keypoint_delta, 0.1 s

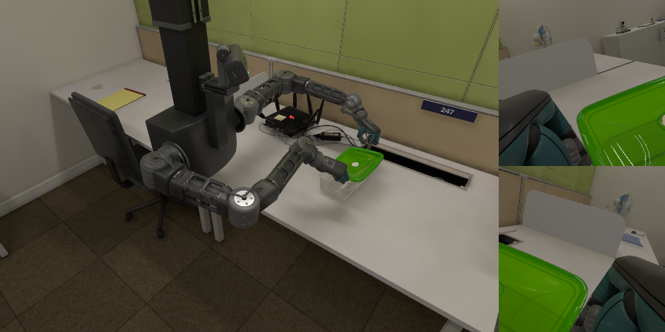R 335 840 979, 39 90 18, 81 -24 -54, 0, tips 21 44 80, 19 39 121, 6 43 74, -10 41 66. L 493 839 1182, -9 91 -41, -69 24 68, 0, tips 21 -44 80, 16 -52 126, 6 -43 75, -10 -40 66. Base. Camera 955, -2 61 79, 100 4 0

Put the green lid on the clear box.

R483504512503499497503499496t500500500i499505501m500500500r500500500 L489505494494500500493500499t500500500i501501500m500500500r500500500 B500500500
